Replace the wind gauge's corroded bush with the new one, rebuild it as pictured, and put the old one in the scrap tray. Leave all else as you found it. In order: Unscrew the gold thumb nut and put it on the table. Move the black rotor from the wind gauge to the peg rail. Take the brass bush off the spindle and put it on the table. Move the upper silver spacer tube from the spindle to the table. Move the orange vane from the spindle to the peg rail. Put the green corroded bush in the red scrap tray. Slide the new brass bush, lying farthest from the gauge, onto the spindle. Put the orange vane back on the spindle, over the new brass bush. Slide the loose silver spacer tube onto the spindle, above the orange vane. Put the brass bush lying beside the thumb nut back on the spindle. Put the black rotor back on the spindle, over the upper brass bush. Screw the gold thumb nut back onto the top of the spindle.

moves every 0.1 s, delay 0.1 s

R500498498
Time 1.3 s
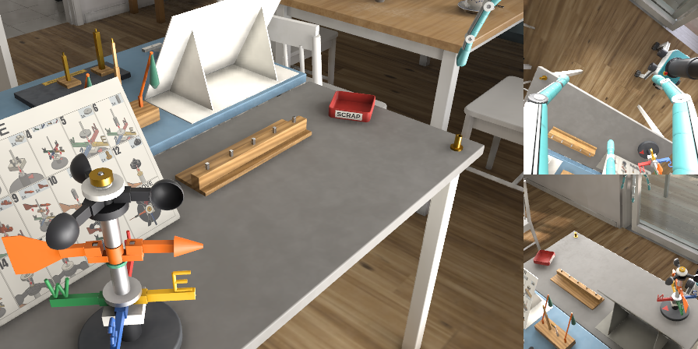C534 R597585450500600500435500424175t500404700i583548700m417548700e674530403

R500500498
R500506498e501503498
R500514498e501509498
R500523498e502514497
R500530499e502516497
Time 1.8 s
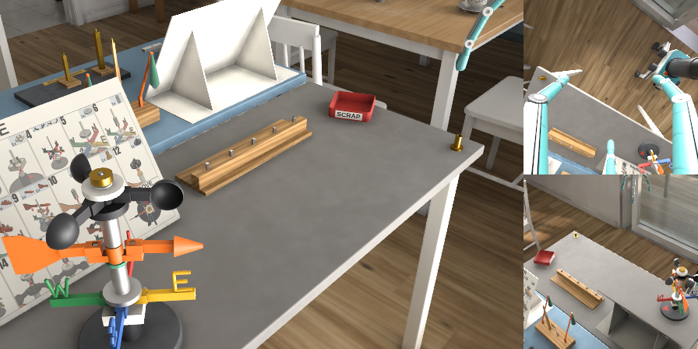C534 R597587450500600500435500424175t500404700i583548700m417548700e675531403

R500530499e502516497
R500528499e502516497
R500523498e502517497
R500523498e500517498
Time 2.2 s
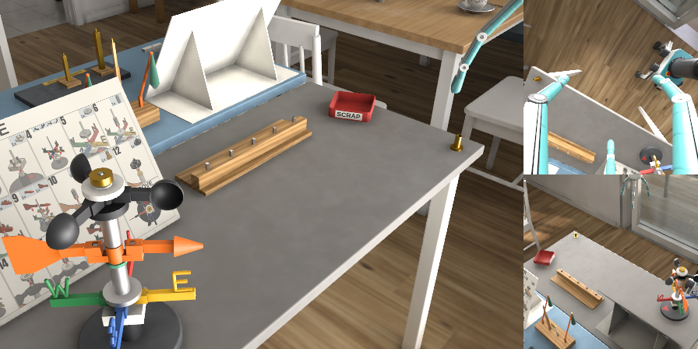C534 R597597450500600500435500424175t500404700i583548700m417548700e675536403

R499526498e500519498
R499528499e500520498
R499528499e500520498
R500527499e500519498
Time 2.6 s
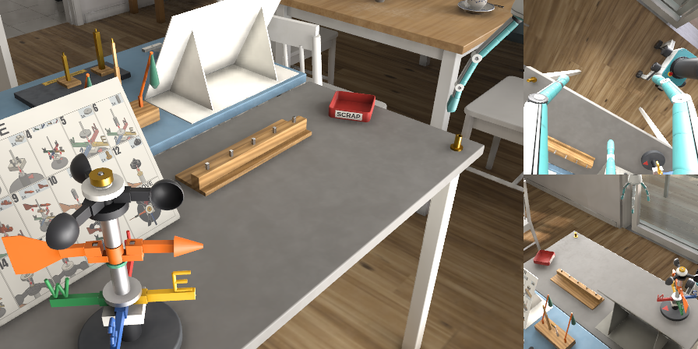C534 R597606450500600500435500424175t500404700i583548700m417548700e675542402

R500525498e500516497
R500527498e500516497
R500526498e500514496
R500524498e499513496
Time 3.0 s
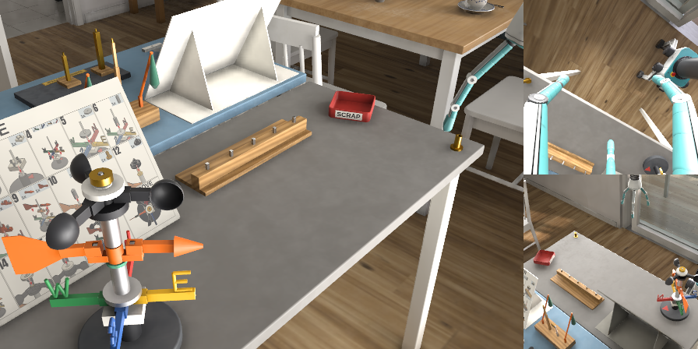C534 R597614450500600500435500424175t500404700i583548700m417548700e675548402

R500518498e499510495
Re500504495
hold
hold
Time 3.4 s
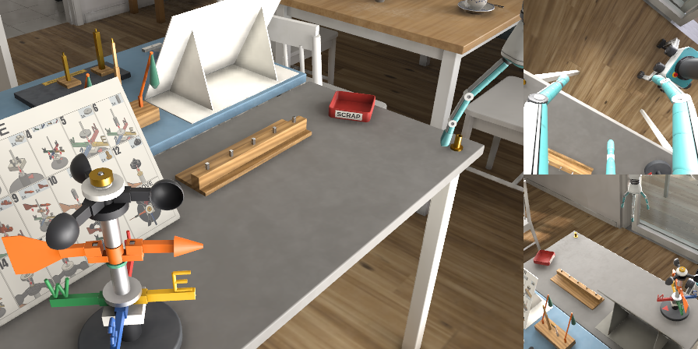C534 R597620450500600500435500424175t500404700i583548700m417548700e675551400

hold
hold
hold
hold
B501499500
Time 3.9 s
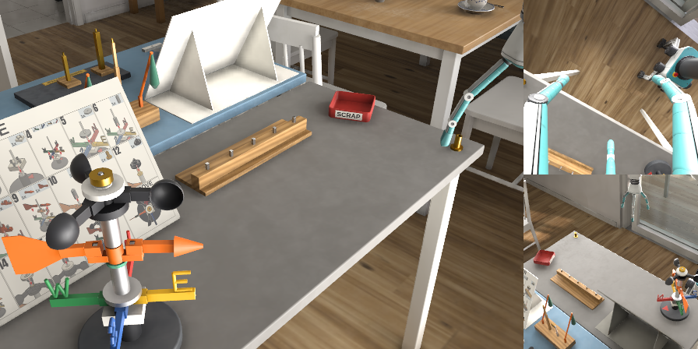C534 R597620450500600500435500424175t500404700i583548700m417548700e675551400

B505495501
R500499499 B511488503
B519480506
B526473508
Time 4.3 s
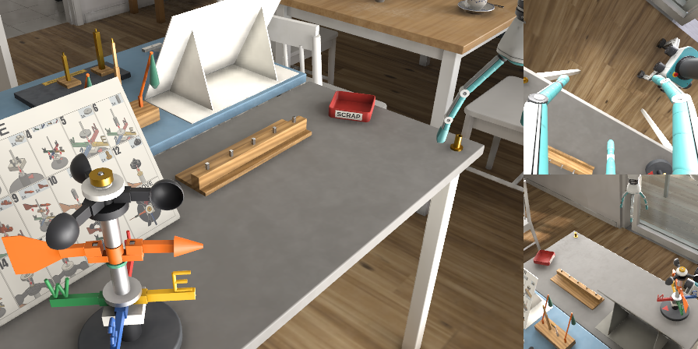C534 R596619452500600500436500423175t500404700i583548700m417548700e674551403

B532466509
B537461510
B542457512
B546454513
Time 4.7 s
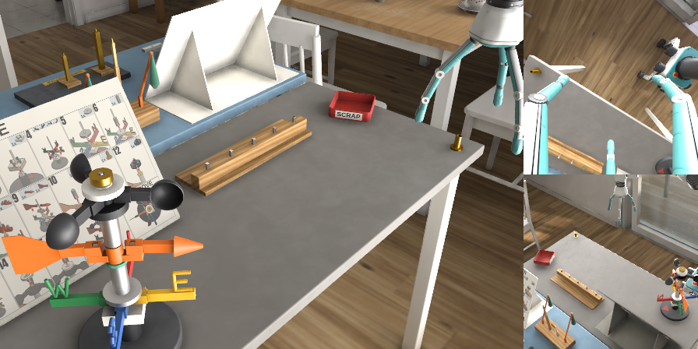C534 R591620471500600500438500422175t500404700i583548700m417548700e670551424

B549451514
B550449514
B550448515
B550449515
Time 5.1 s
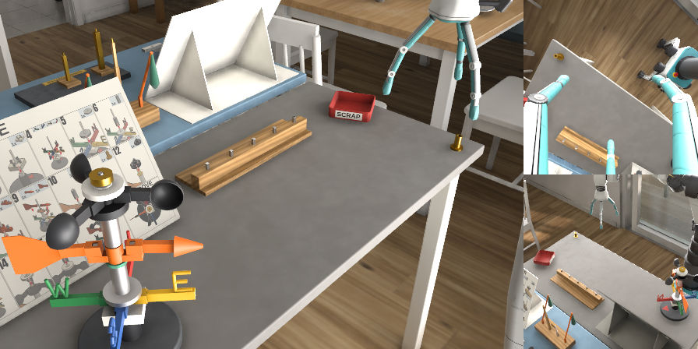C534 R581620503500600500441500419175t500404700i583548700m417548700e663551455

B549450514
B546453513
B542457512
B537462511
